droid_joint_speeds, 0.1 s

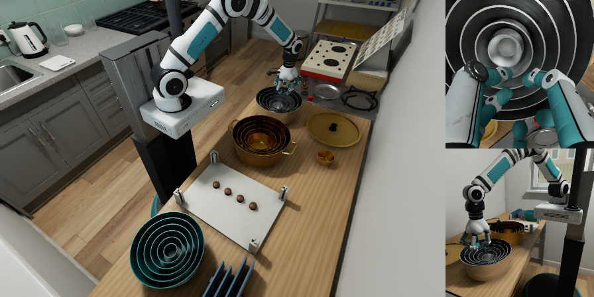R joints -67 45 86 0 49 -15, 302 562 128, 0 0 -100, 15 99 0, 39, tips 0 -29 147, 18 -6 147, 16 22 108, -16 22 108, -17 -6 146. Torso joints 763. Base. Camera 706 -472 835, -43 52 -74, 79 61 -3

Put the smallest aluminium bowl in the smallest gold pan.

[0.05, -0.05, 0.31, 0.13, -0.57, -0.14, 0.75, 0.000, 0.000, 0.000, 0.000, 0.000, 0.000, 0.000, 0.000, 0.000, 0.000, 0.000, 0.000, 0.000, 0.000, 0.000, 0.000, 0.000, 0.000, 0.00]
